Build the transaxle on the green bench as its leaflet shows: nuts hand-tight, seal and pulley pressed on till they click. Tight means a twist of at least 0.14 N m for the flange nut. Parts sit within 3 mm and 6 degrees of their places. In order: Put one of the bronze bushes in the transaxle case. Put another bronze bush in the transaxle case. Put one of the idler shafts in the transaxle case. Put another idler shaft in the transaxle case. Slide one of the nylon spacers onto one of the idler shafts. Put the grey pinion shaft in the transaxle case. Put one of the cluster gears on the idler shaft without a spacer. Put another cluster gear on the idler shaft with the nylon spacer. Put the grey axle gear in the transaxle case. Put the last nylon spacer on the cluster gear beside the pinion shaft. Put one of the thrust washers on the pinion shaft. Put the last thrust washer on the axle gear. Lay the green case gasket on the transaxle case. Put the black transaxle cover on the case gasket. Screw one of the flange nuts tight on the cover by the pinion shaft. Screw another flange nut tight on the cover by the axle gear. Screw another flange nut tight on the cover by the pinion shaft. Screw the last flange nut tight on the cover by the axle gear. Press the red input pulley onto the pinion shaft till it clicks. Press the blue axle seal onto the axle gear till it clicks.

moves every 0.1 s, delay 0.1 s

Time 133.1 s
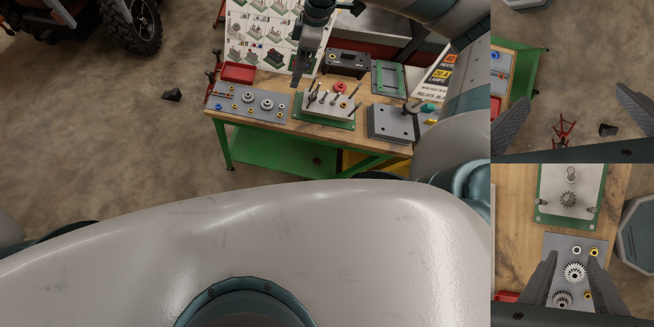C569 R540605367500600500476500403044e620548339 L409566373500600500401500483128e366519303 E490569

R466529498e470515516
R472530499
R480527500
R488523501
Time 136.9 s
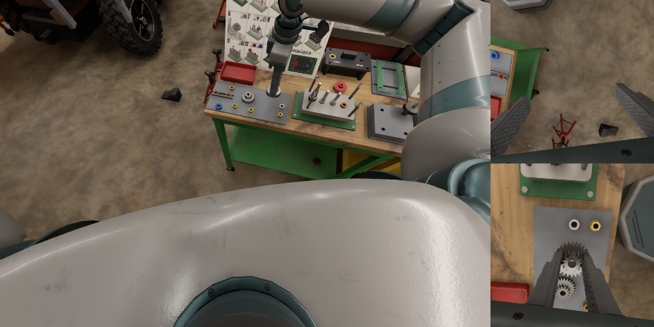C569 R529613367500600500468500405031e610553345 L409566373500600500401500483128e366518303 E490569

R539466501500495500500
R544471501500495500500
R548474501500495500500
R556483498
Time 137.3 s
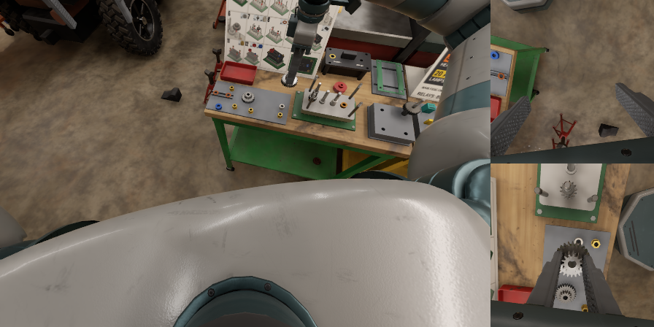C569 R543601368499600500475500403031e622547338 L409566373500600500401500483128e366518303 E490569

R564492495e545495463
R571499492
R571501490
R559504490
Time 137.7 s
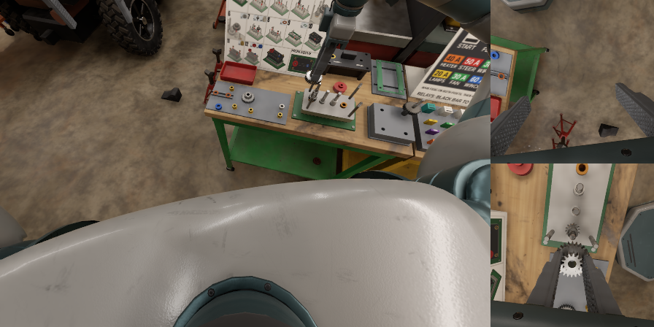C569 R561600367499600500476500403031e633545328 L409566373500600500401500483128e366519303 E490569

R543507491
R524510494
R511512497
R503513498
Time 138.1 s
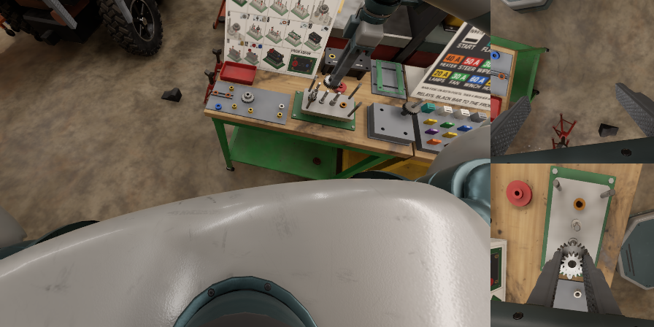C569 R575602365499600500476500403031e644547316 L409566374500600500401500483128e366519303 E490569

R500513498
hold
hold
hold
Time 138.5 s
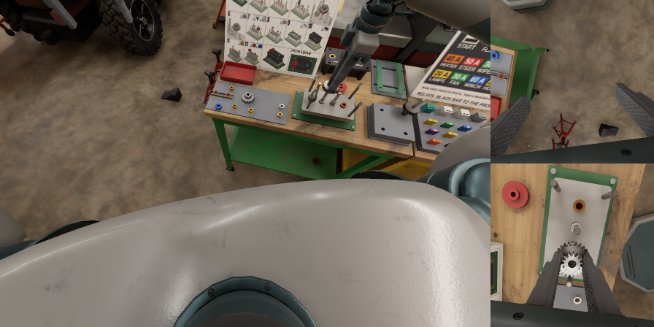C569 R576607364500600500476500403031e645548315 L409566373500600500401500483128e366519303 E490569

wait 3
R499499499
hold
R498498499
R499498499
hold
hold
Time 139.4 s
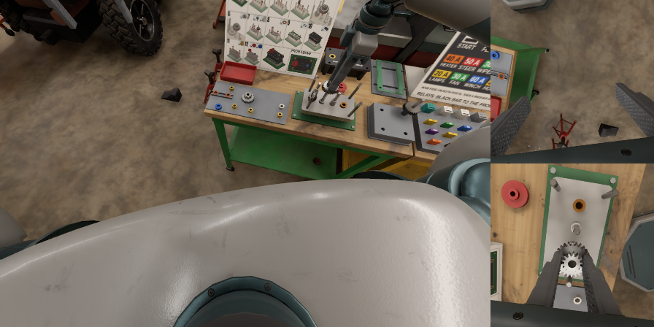C569 R575607364500600500476500403031e645548315 L409566373500600500401500483128e366519303 E490569

R499502498
R499505498500501500500
R499505498
hold
hold
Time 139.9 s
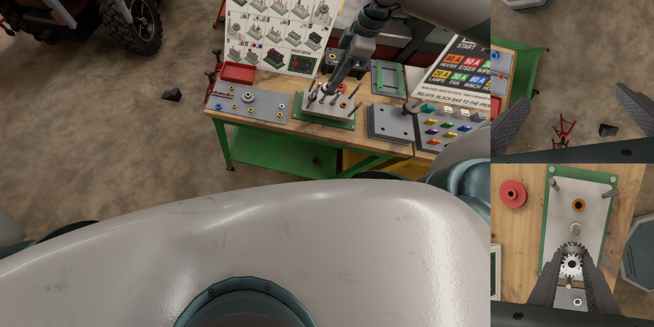C569 R575609364500600500475500403031e645549315 L409566373500600500401500483128e366519303 E490569

hold
R500499498
R500501499
R500503499
R500504499
R499503498
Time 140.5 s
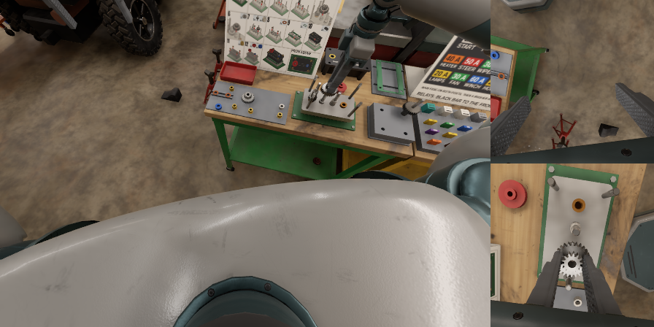C569 R575609364499600500475500403031e645549315 L409566373500600500401500483128e366519303 E490569

hold
hold
hold
R500502499
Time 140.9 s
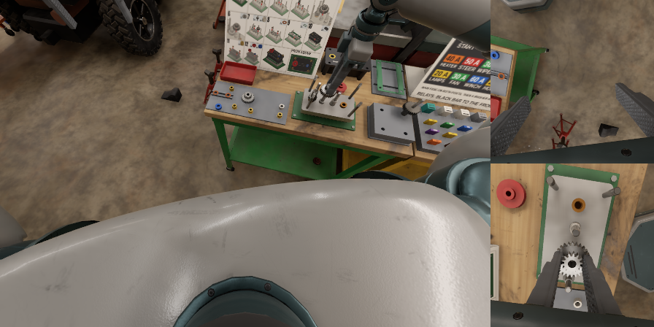C569 R575610364499600500475500403031e645550315 L409566373500600500401500483128e366519303 E490569

R500505499
R500507499
R500508499
R500508499
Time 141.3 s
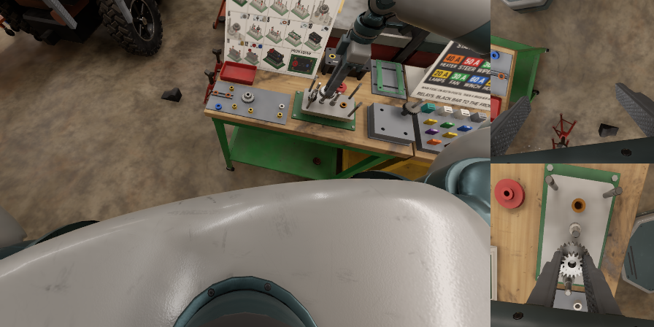C569 R575613364500600500475500403031e645550314 L409566373500600500401500483128e366519303 E490569

R499509499
R499508499
R499508499
R500508499
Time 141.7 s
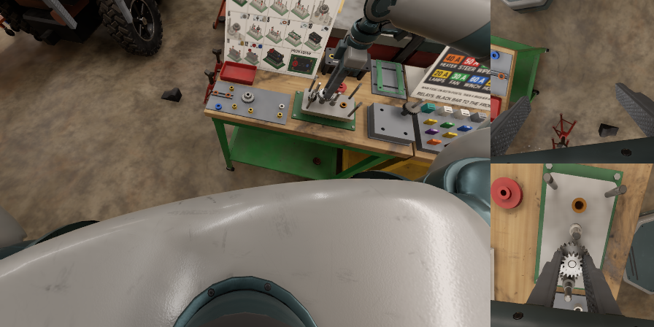C569 R575616364500600500475500403031e645552314 L409566373500600500401500483128e366519303 E490569

R500508499
R500505499
hold
hold
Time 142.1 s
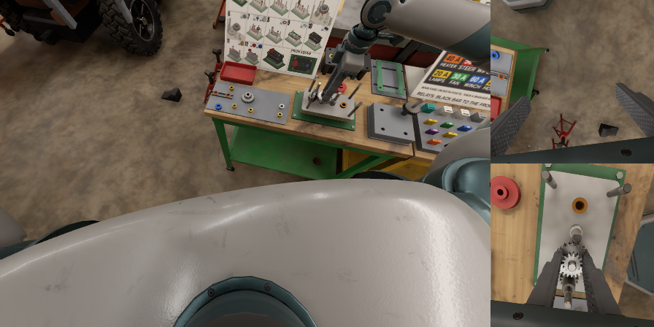C569 R576619364499600500475500403031e645553314 L409566373500600500401500483128e366519303 E490569

hold
R499501499
R499504499
R499506499
R499506499
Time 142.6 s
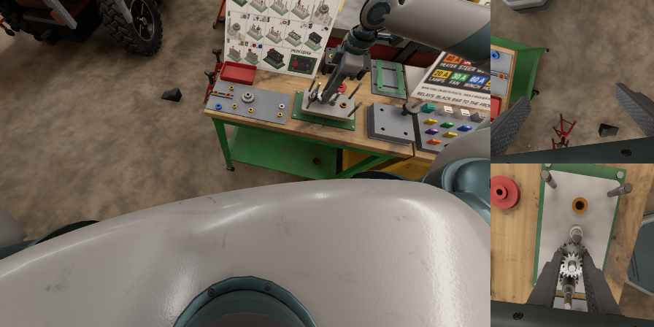C569 R575619364499600500475500403031e645553314 L409566373500600500401500483128e366519303 E490569

R499504499
hold
hold
hold
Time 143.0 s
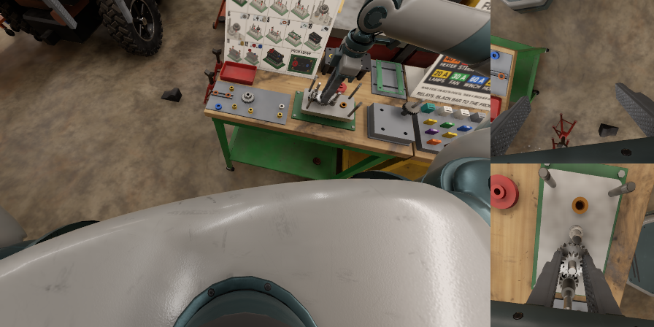C569 R575621364500600500475500403031e645554314 L409566374500600500401500483128e366519303 E490569

R499501499500500500515
R499500499500500500513
hold
R500495498e499495502
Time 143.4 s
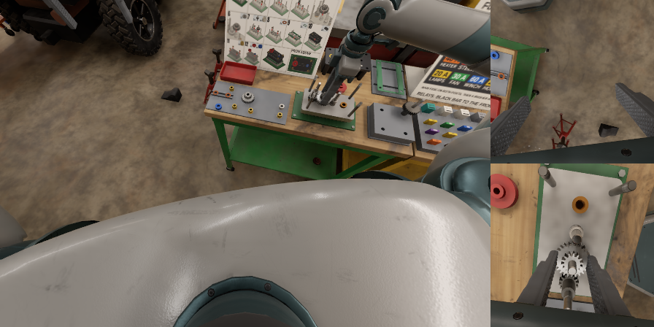C569 R575622364500600500475500403044e645554314 L409566374500600500401500483128e366519303 E490569

R500477498
R499457498
R498445498
R495447499
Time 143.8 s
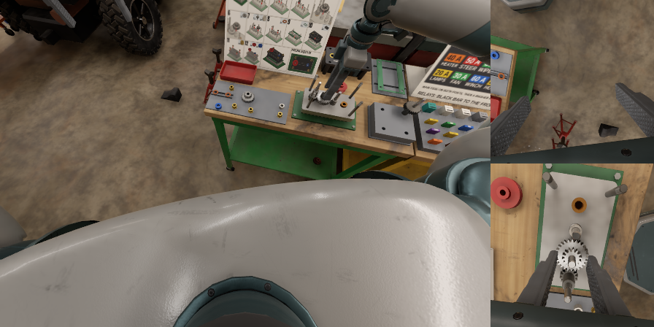C569 R575611364500600500475500403044e645549315 L409565373500600500401500483128e366518303 E490569

R485461502
R475476505
R477489504
R485496503
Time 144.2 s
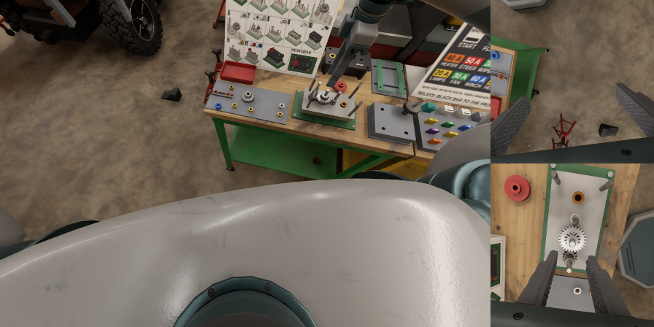C569 R570601365500600500475500403044e642546318 L409565374500600500401500483128e366518303 E490569

hold
hold
R500499498
hold
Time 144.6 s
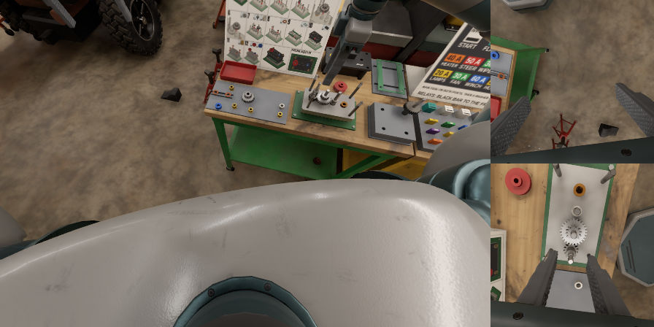C569 R568600365500600500475500403044e640546321 L409565373500600500401500483128e366518303 E490569

hold
R481499503e486497515
R463499507
R447499509
R443501510
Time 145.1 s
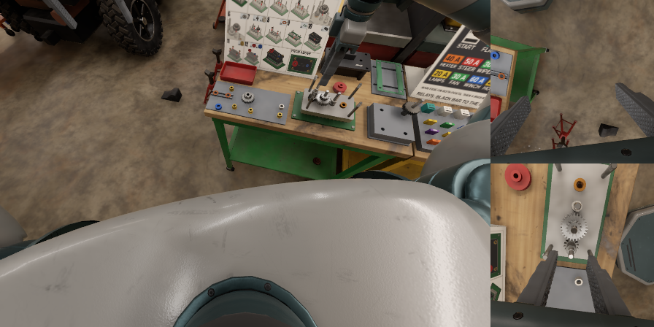C569 R564602366500600500475500403044e637547324 L409566374500600500401500483128e366519303 E490569

R443504508500497500500
R444508507500495500500
R444512506500493500500e455505532
R444514507501493500500
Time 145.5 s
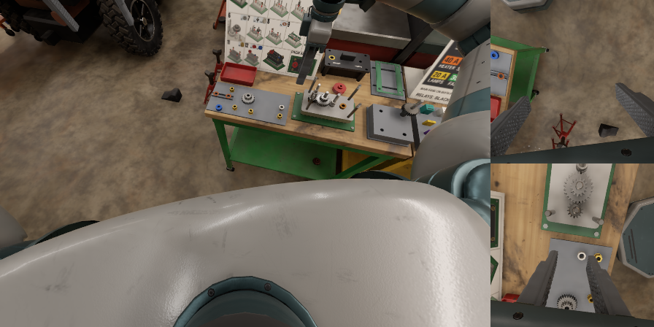C569 R543604370500600499478499402044e619549339 L409567373500600500401500483128e366519303 E490569

R443515508501492501500
R442515508501492501500
R442515509500492501500
R444516508500493500500
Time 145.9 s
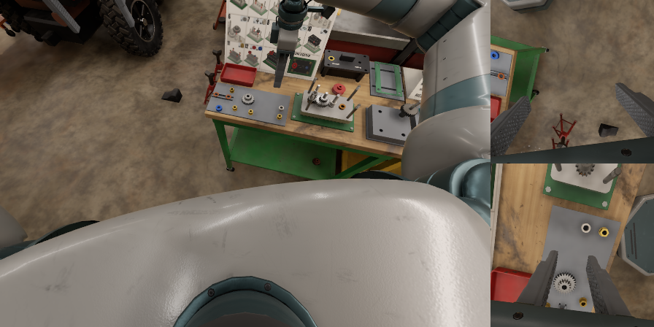C569 R527610372500600500486500401044e608551346 L409568373500600500401500483128e366520303 E490569

R446524508500495500500
R450532507
R464531505
R480524503
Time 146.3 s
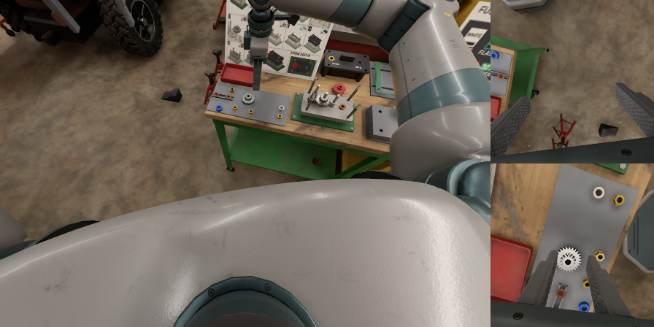C569 R510617375501600499492499400044e591556353 L409568373500600500401500483128e366520302 E490569

R493517501
R498514500e498506500
R499510499501500501500
hold
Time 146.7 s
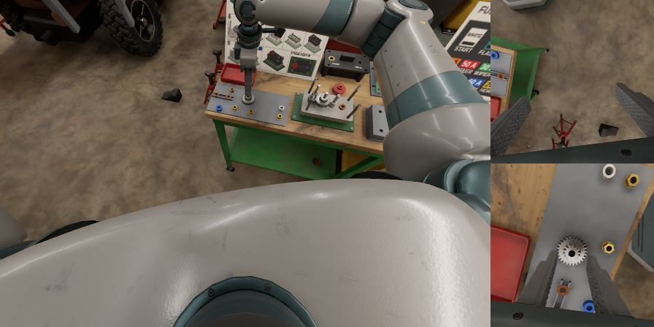C569 R504624376500600499492499400044e586560354 L409568373500600500401500483128e366520302 E490569

hold
hold
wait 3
R502500499
hold
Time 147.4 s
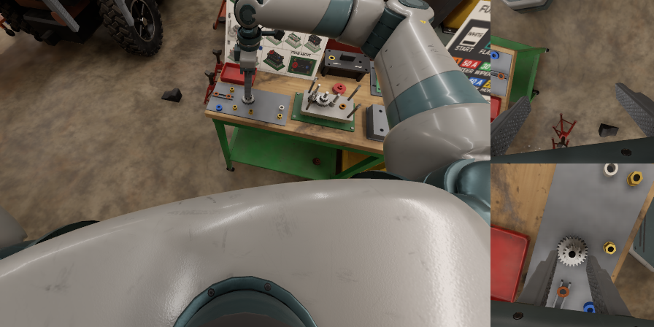C569 R504625376500600500492500400044e586559354 L409568373500600500401500483128e366519302 E490569

hold
R501499499
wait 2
R501507499
R501516499
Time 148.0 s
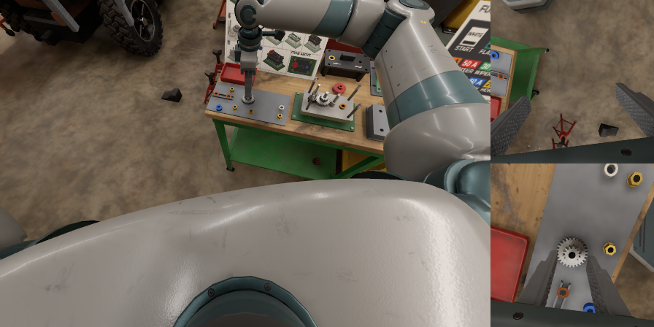C569 R504626376500600500492500400044e586560354 L409568373500600500401500483128e366519302 E490569

R501524499
R501525500
R501517500
R501509499
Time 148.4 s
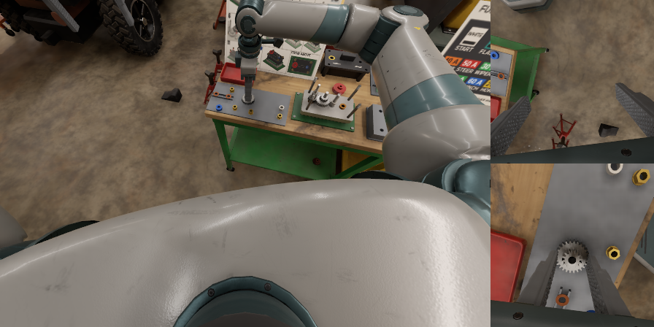C569 R504632377500600500492500400044e586563353 L409568373500600500401500483128e366519302 E490569

hold
hold
hold
R500499499500500500460
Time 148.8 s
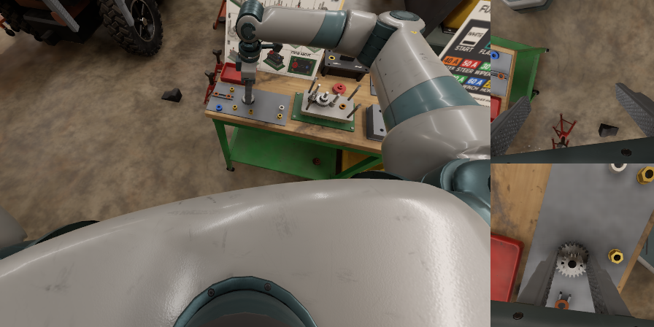C569 R505634377500600500492500400044e586565353 L409568373500600500401500483128e366519302 E490569

R500499499500500500460
R500499499500500500467
hold
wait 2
R501477500
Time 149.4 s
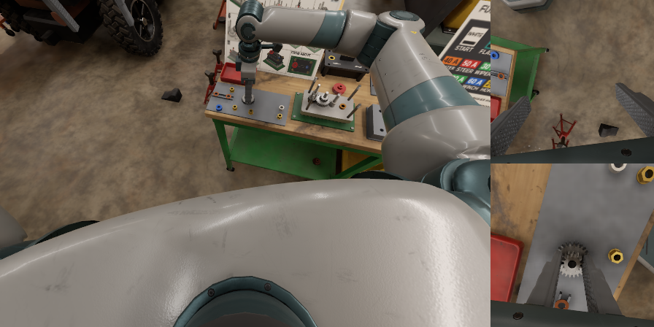C569 R504634377500600500492500400031e586565353 L409568373500600500401500483128e366519302 E490569

R503456499
R511443498
R522446494
R530453493
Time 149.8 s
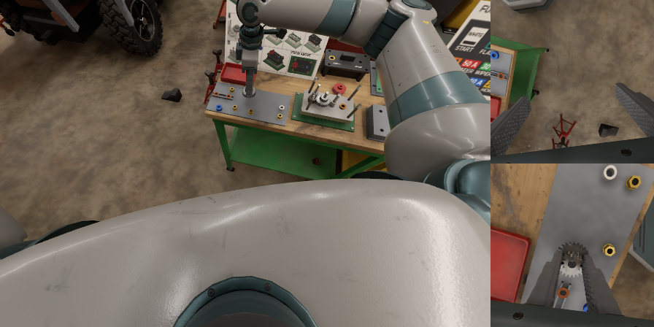C569 R506622376500600500492500400031e588559353 L409568373500600500401500483128e366519302 E490569

R535457492e531475492
R544464492500501500500
R552470491500502500500
R559477491500503500500
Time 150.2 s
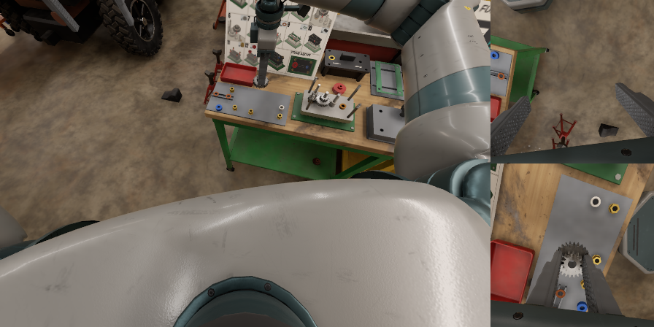C569 R518609374499600501492501400031e597551351 L409568373500600500401500483128e366519302 E490569

R561479490499503500500
R561480491499503499500
R561481490499503499500
R562486489
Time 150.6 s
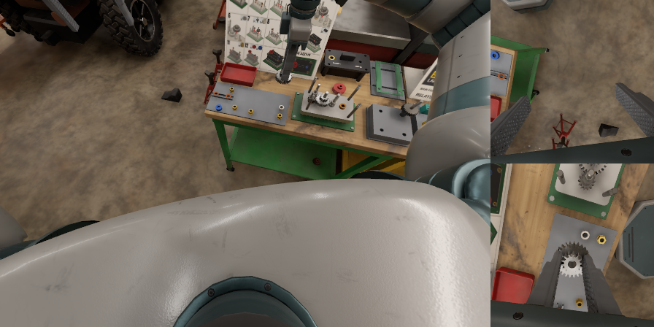C569 R537602371499600500489500401031e614548343 L409567373500600500401500483128e366519302 E490569

R563492487
R564497486
R565500485e548499456
R566501485
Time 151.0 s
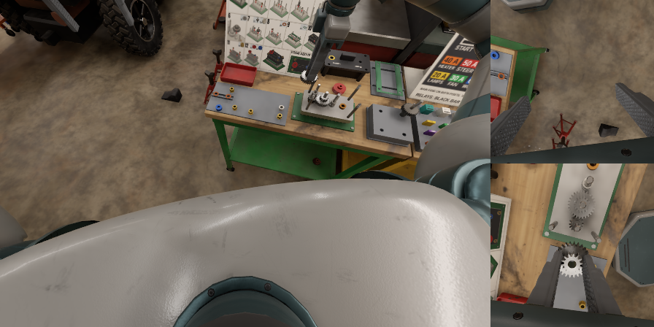C569 R558600368500600500487500401031e630547331 L409568373500600500401500483128e366519302 E490569

R565501485
R561505486
R553510487
R536514491
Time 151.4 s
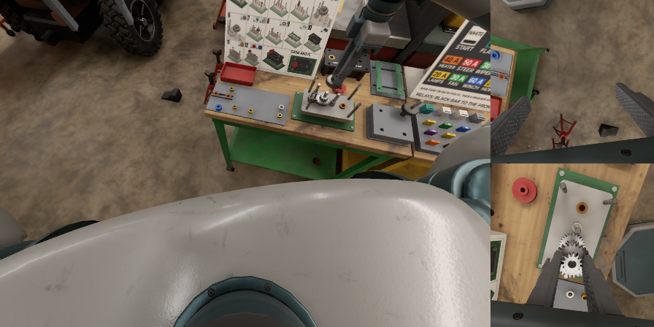C569 R578601363500600500487500401031e645546315 L409567373500600500401500483128e366519303 E490569

R519515495
R507515498
R502514498
R501510498
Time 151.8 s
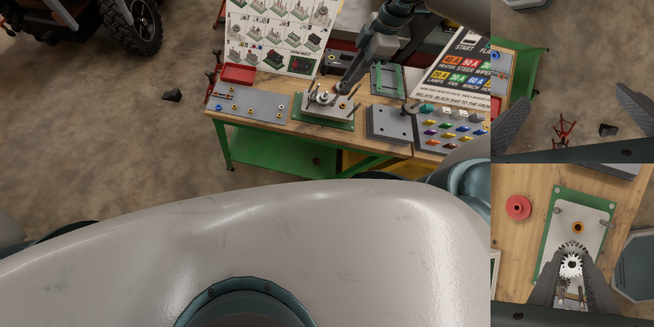C569 R585607362500600500487500401031e650548307 L409567374500600500401500483128e366519303 E490569

R500504498
hold
hold
hold
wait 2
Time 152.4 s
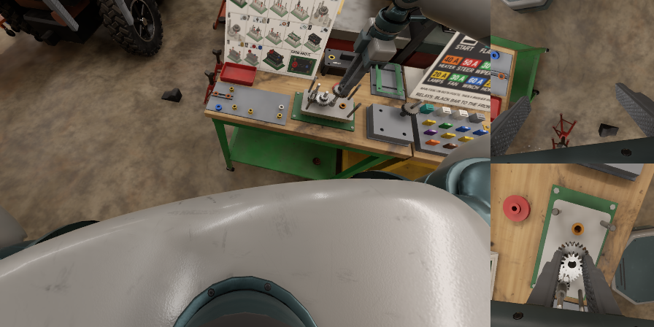C569 R586609362500600500487500401031e650549307 L409567374500600500401500483128e366519303 E490569

R499498499
R498498499
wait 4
R499501498
R499504497
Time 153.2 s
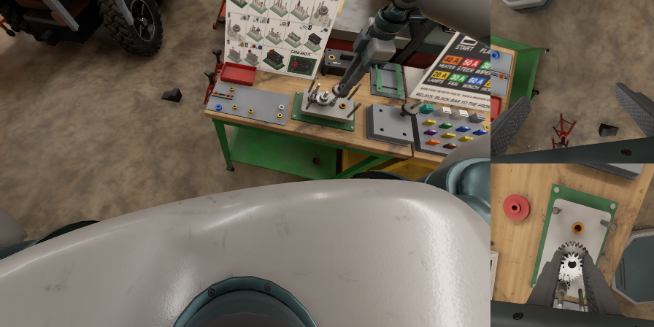C569 R585609362500600500487500401031e650549307 L409567374500600500401500483128e366519303 E490569

R499504497
R499502497
hold
hold
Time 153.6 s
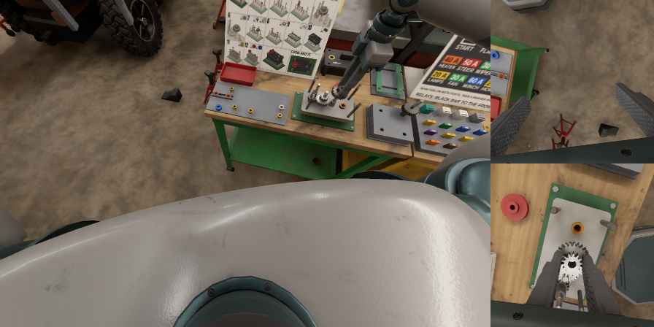C569 R585610361500600500487500401031e650549307 L409567374500600500401500483128e366519303 E490569

hold
R500499500
R500500500
R499502500
R499504499
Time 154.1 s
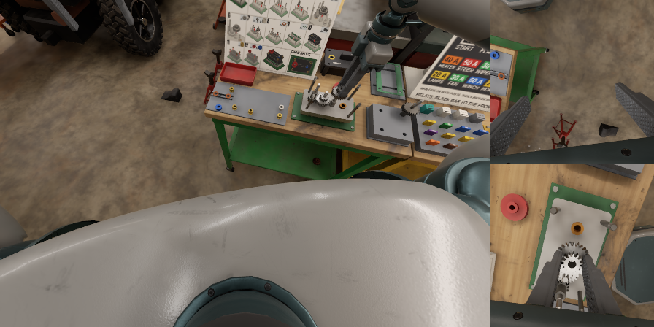C569 R585611361500600500487500401031e650549307 L409567374500600500401500483128e366519303 E490569

hold
hold
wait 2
R499501499
R499505499
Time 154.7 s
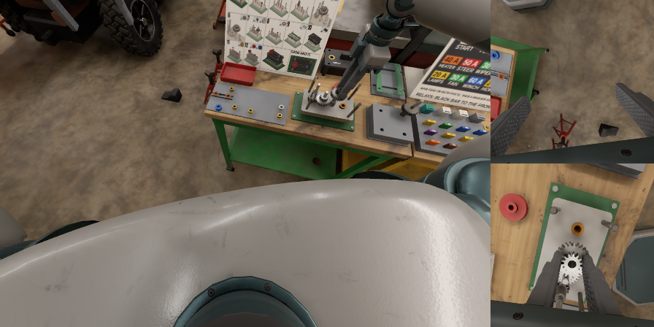C569 R585612361500600500487500401031e650550307 L409567374500600500401500483128e366519303 E490569

R499507499
R499508499
R499508499
R499509499
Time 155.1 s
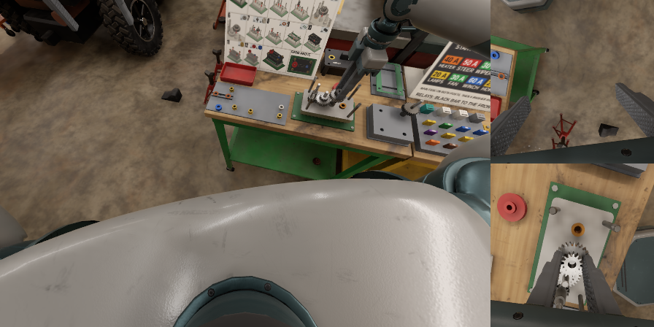C569 R585615361500600500487500401031e650551307 L409567374500600500401500483128e366519303 E490569

hold
R499503499
hold
hold
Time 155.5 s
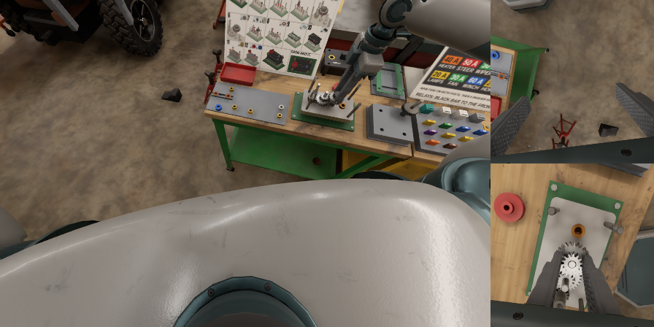C569 R585617361500600500487500401031e650551307 L409567374500600500401500483128e366519303 E490569

hold
R499500499
R499503499
R499505499
R498505499
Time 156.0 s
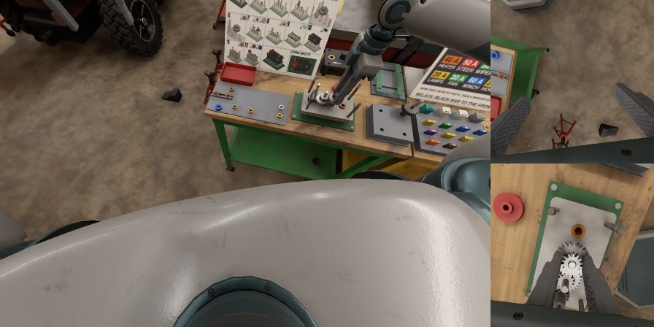C569 R585618362500600500487500401031e650552307 L409567374500600500401500483128e366519303 E490569

hold
hold
hold
R499500499500500501514
R499500499500500501511
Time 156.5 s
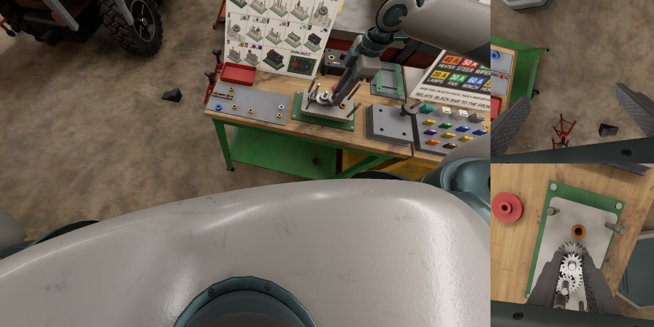C569 R585619362500600500487500401031e650552307 L409567374500600500401500483128e366519303 E490569

hold
R499495498
R499478498e499490503
R499459498501501500500
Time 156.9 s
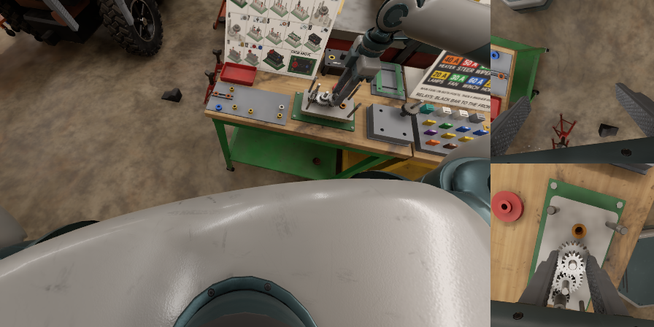C569 R585619362500600500487500401042e650552307 L409567374500600500401500483128e366519303 E490569

R501452498501506500500
R503458498500511500500
R504474498499511500500
hold
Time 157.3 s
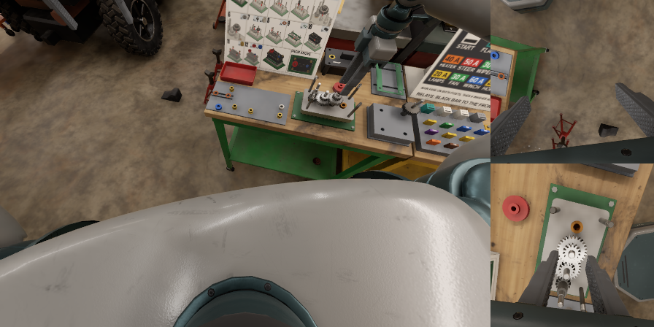C569 R585606361499600501482500402042e651547306 L409566374500600500401500483128e366519303 E490569

hold
hold
hold
R521497496501500500484
